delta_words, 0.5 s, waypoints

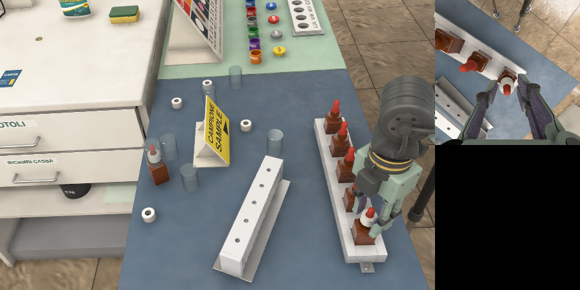R 225 614 410, 0 100 0, 53 0 -85, 39. Base. Camera 715, -6 71 70, 100 8 0

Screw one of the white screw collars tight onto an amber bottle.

R right 0 ccw 57
